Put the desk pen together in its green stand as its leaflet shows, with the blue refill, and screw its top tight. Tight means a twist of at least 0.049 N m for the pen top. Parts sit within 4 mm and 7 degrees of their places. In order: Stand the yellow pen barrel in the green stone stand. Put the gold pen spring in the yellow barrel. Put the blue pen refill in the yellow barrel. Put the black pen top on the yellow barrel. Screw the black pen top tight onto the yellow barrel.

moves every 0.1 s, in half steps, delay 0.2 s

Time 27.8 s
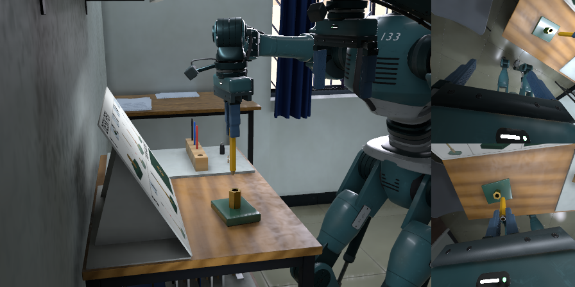C515 R509564492502600502468499595012e520518566 L556533462500600500454500589110e617511431

hold
hold
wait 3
R500500503
hold
hold
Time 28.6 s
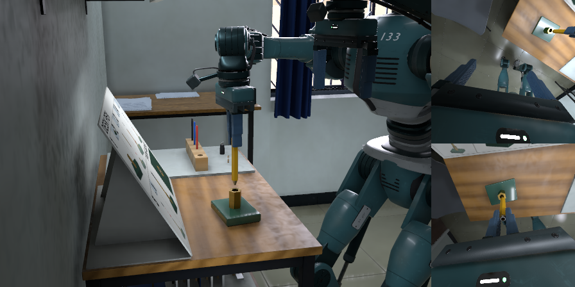C515 R509568491502600501468499595012e520520565 L556533462500600500454500589110e617511431

hold
R500502497
R500506497
R500510497
R500510497
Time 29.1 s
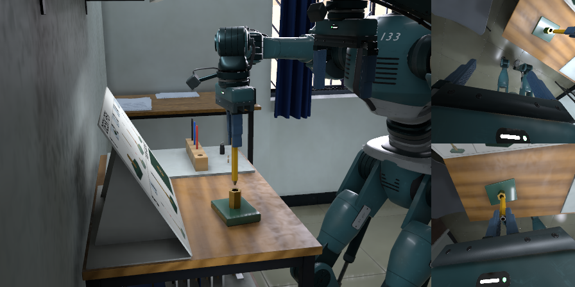C515 R509568491502600501468499595012e520520565 L556533462500600500454500589110e617511431

R500510497
R498510499
R500512500
R500512500
R500510500
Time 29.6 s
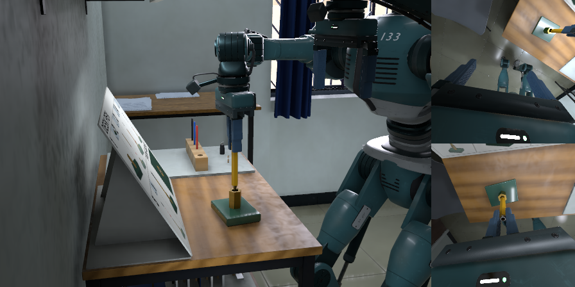C515 R509571491502600501468499595012e520522564 L556533462500600500454500589110e617511431

R500510500
R500510500
R499510502
R499510502
R499514502
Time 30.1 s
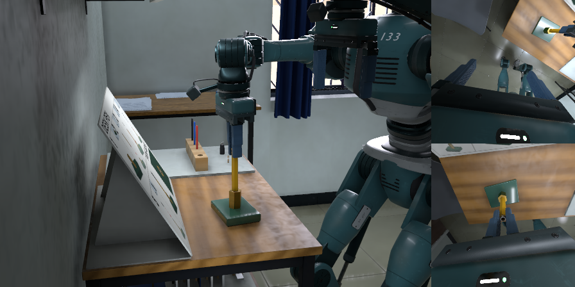C515 R509574491502600501468500595012e520523565 L556533462500600500454500589110e617511431

R499516502
R500512500
R500510500
R500510500
R499510502
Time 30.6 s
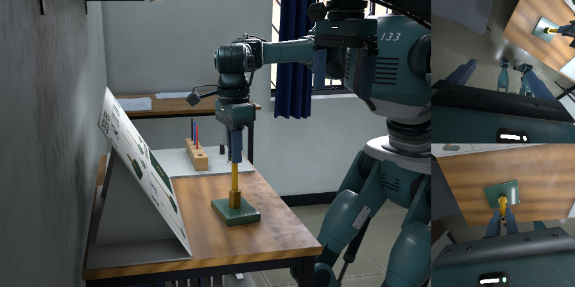C515 R509577491502600501468500595012e520525565 L556533462500600500454500589110e617511431

R499510502
R499510502
R499512502
R500512500
R500512500
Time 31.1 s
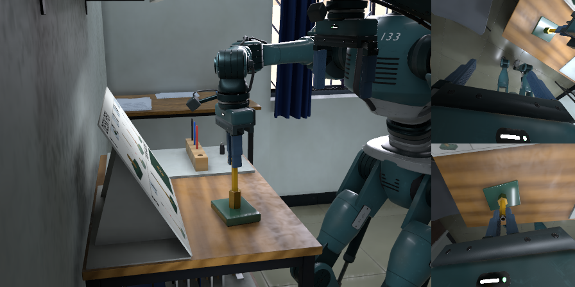C515 R509580491502600501468500595012e520526565 L556533462500600500454500589110e617511431

R500508500
R500500500
hold
hold
hold
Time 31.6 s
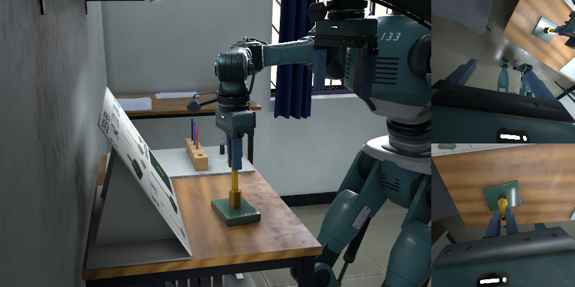C515 R509580491502600501468500595012e520526565 L556533462500600500454500589110e617511431

hold
hold
R499500502500500500515
R499500502500500500514
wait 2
R500500500500500500504
R500488500
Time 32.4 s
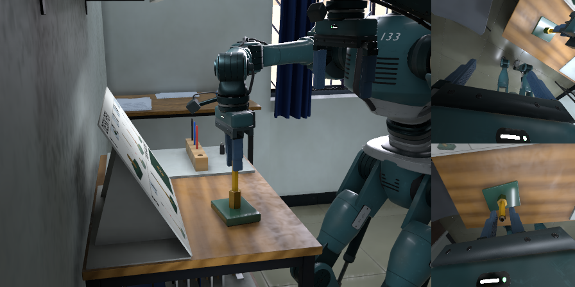C515 R509580491502600501468500595026e520526565 L556533462500600500454500589110e617511431

R502468501
R502454507
R500450518
R498468543
R496496570500502500500
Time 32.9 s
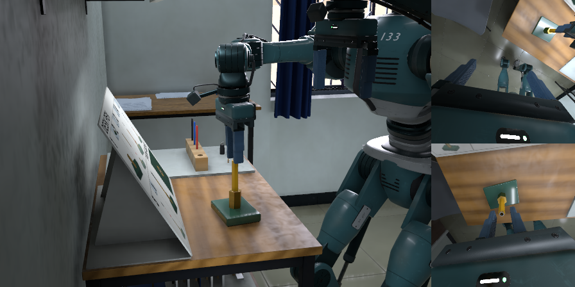C515 R509573492502600501468500595030e519522567 L556533462500600500454500589110e617511431

R496516588500504500500
R497524597500506500500
R499528601
R499528601502504501500
R496528601502504501500
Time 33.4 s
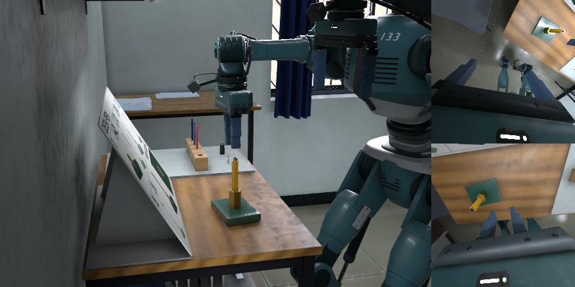C515 R509574513501600500471500596030e510525591 L556533462500600500454500589110e617511431

R496528601500504500500
R497528602501506498500
R499528601
R497528600500504500500
R497526600500504500500
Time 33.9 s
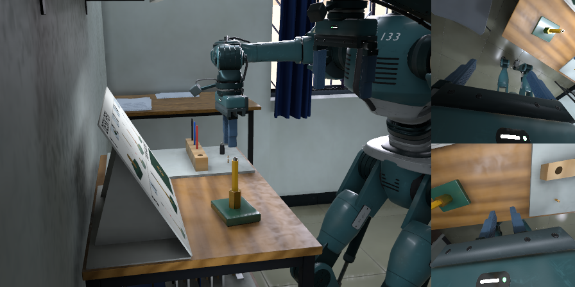C515 R508581540501600500475500597030e509529618 L556533462500600500454500589110e617511431

R499526601502504501500
R497526600502504501500
R497528597500506500500
R498532592500506500500
R499536570
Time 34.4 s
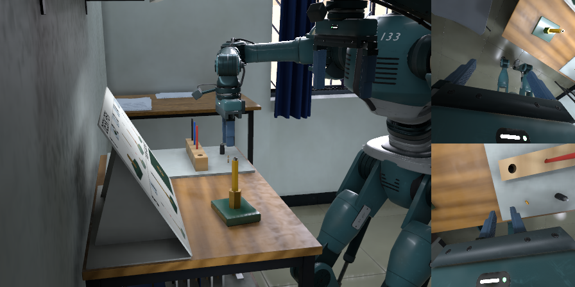C515 R507588567500600500478500598030e519531645 L556533462500600500454500589110e617511431

R499536536
R498528512500502500500
hold
hold
hold
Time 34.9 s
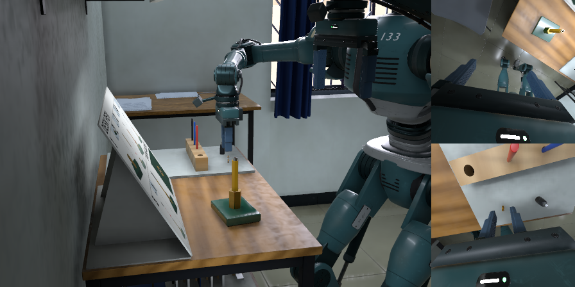C515 R507597580500600500481500598030e524532653 L556533462500600500454500589110e617511431

hold
hold
R500500497
hold
hold
R500502500500500500488
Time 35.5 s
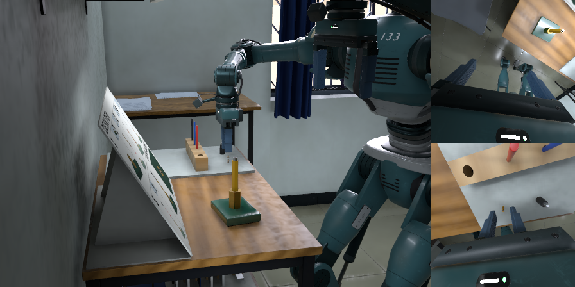C515 R507597579500600500481500598030e524532652 L556533462500600500454500589110e617511431

R500516500
R500530500
R502532501
R502524501
R500512500
hold
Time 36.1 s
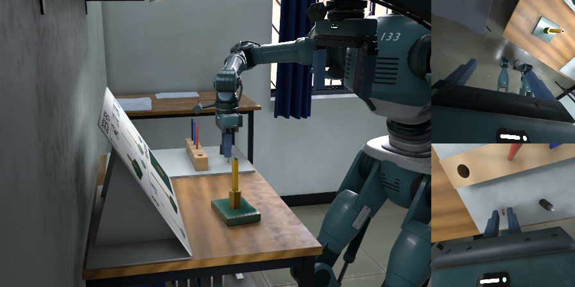C515 R507602579500600500481500598018e524534652 L556533462500600500454500589110e617511431

hold
R501500498500500500482
hold
R500500500
hold
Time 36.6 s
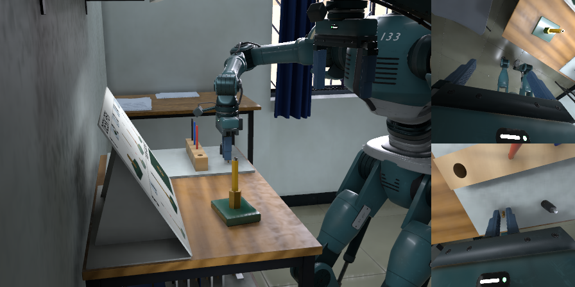C515 R507603579500600500481500598006e524534652 L556533462500600500454500589110e617511431

hold
hold
R500480500
R501458498
R502446491e494476495
R500444479e486478483
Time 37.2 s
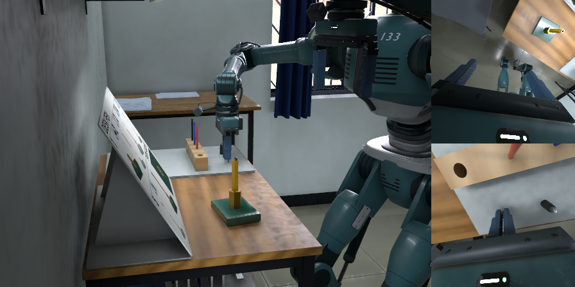C515 R507600579500600499481500598005e524533652 L556533462500600500454500589110e617511431

R500450453
R500460429
R501466412
R502466402
R501468399
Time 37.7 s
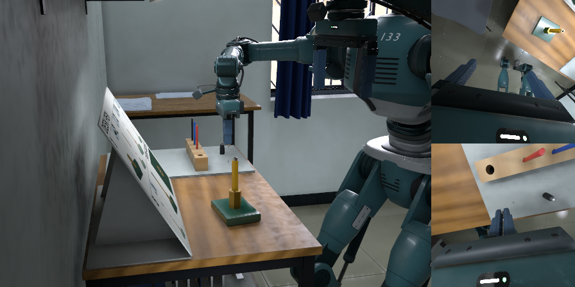C515 R507587567500600500481500598005e516530640 L556533462500600500454500589110e617511431

R501466399
R501466399
R501466399
R500466401
R500466401
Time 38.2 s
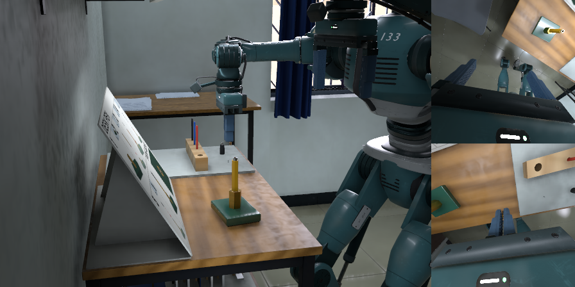C515 R507578540500600500481500598005e509527612 L556533462500600500454500589110e617511431

R501466399500500500500
R503466400
R503466400
R500466401
R500470401
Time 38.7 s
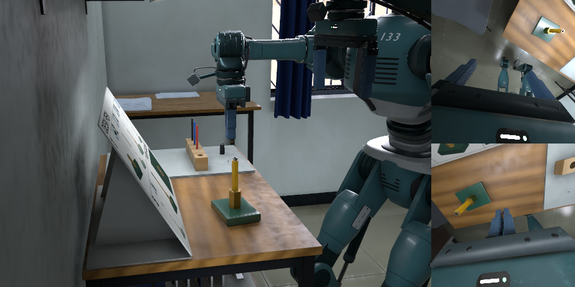C515 R508569513500600501482499598005e511522585 L556533462500600500454500589110e617511431

R501478409
R500500438
R499520467
R498520490
hold
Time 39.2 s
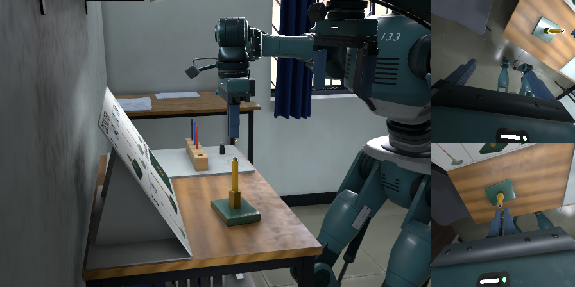C515 R508564491500600501482499598005e521519564 L557533462500600500454500589110e617511431

hold
hold
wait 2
R499502502
hold
hold
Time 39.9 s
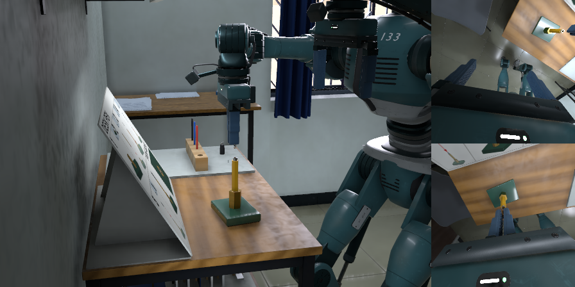C515 R508566490499600500481500598005e520519564 L556533462500600500454500589110e617511431

hold
R500502500
R500506500
R500508500
R500510500
R503510500
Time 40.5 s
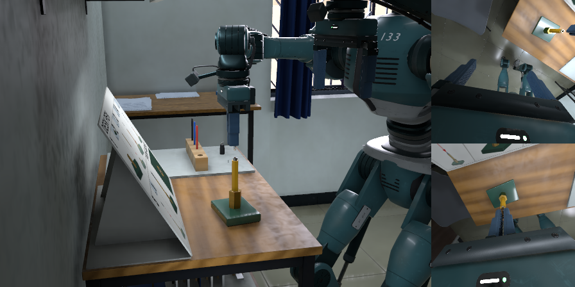C515 R508567490499600500481500598005e520520564 L556533462500600500454500589110e617511431

R503510500
R500510500
R500510500
R500510500
R500506500
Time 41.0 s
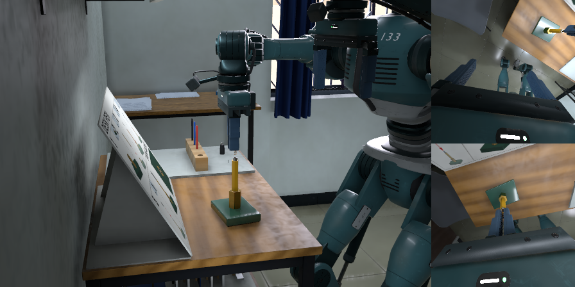C515 R508570490499600500481500598005e520521565 L556533462500600500454500589110e617511431

R500506500
R500506500
R500508500
R500508500
R500508500
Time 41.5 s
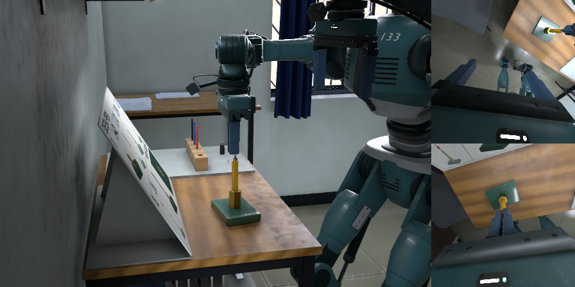C515 R508572490499600500481500598005e520522565 L556533462500600500454500589110e617511431

hold
hold
hold
R500500500500500500514
hold
hold
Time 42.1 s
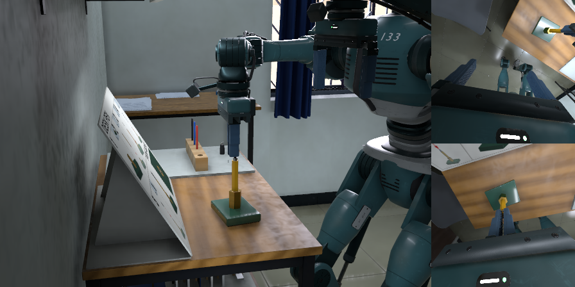C515 R508573490499600500481500598007e520523565 L556533462500600500454500589110e617511431

hold
R499488504500500500511
R498470509
R492464528
R486474557
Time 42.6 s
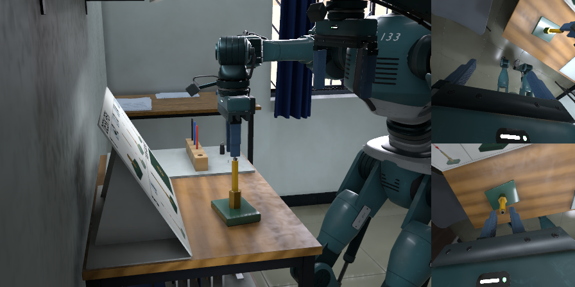C515 R508570491499600500481500598030e519521566 L556533462500600500454500589110e617511431

R479490581
R473498597
R472502605
R472504607
R474504609
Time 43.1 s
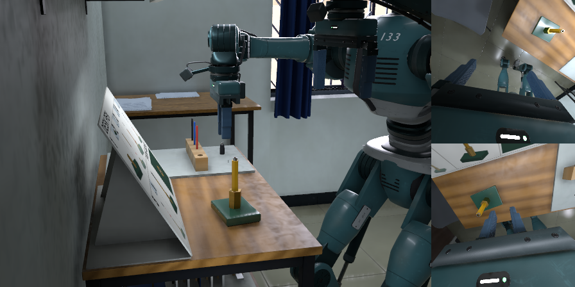C515 R502567513499600500481500598030e510521588 L556533462500600500454500589110e617511431

R472504607
R472502607
R472502607
R472504607
R472504607
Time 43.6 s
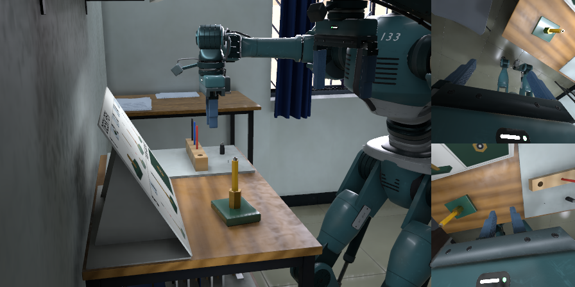C515 R495568542499600500481500598030e509523616 L556533462500600500454500589110e617511431

R474504606e526498593
R474502606e530498588
R471502606e535498582
R471502606500500500500
R473504603
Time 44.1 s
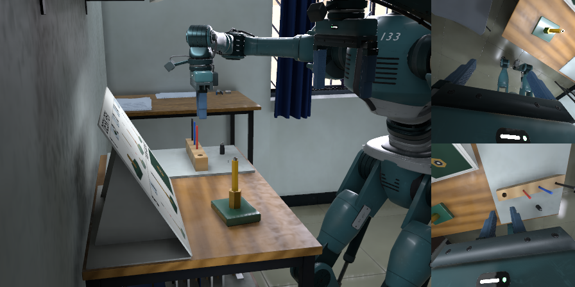C515 R487568571500600500481500598030e516523640 L556533462500600500454500589110e617511431

R475506602
R479516581
R488528548
R495528519
R498514506
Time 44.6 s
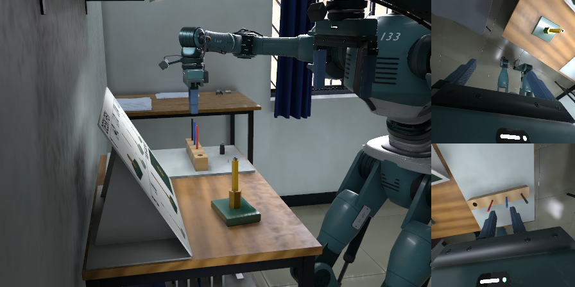C515 R482572594500600500481500598030e526525655 L556533462500600500454500589110e617511431

R499504502
hold
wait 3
R501500498
hold
hold
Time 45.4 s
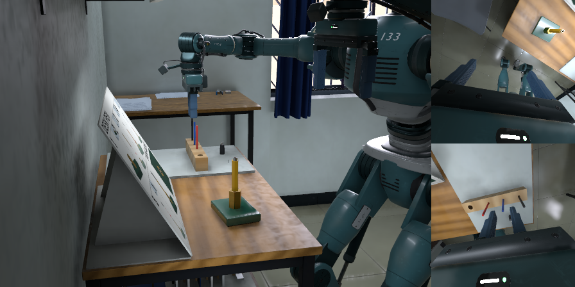C515 R481574595500600500481500598030e526525655 L556533462500600500454500589110e617511431

hold
R502516501500500500488
R500532503
R500534503
R499524502
R500512500
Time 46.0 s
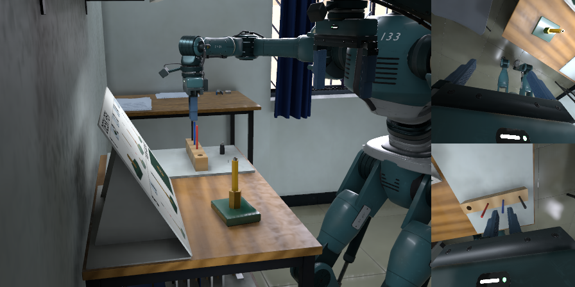C515 R481578595500600500481500598018e526526656 L556533462500600500454500589110e617511431

R500504500
hold
R500500500500500500482
hold
hold
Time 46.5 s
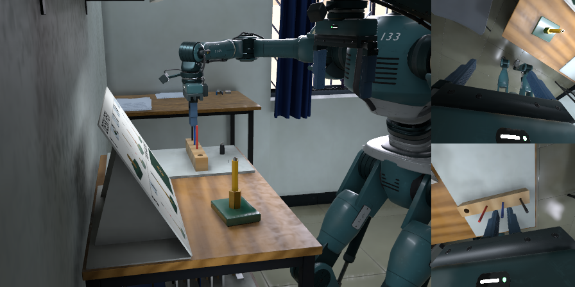C515 R481581595500600500481500598018e526527656 L556533462500600500454500589110e617511431

hold
hold
hold
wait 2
R500478500
R500456500
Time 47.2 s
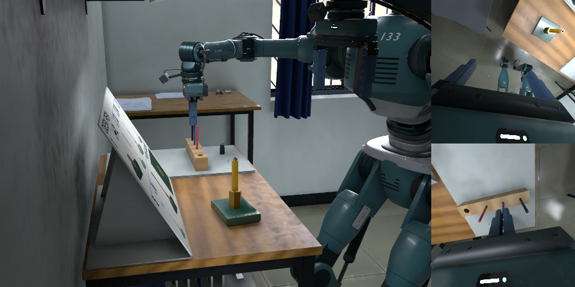C515 R481581595500600500481500598004e526527656 L556533462500600500454500589110e617511431

R501440498
R504438495
R517442483
R533452467
R552464444e486484480
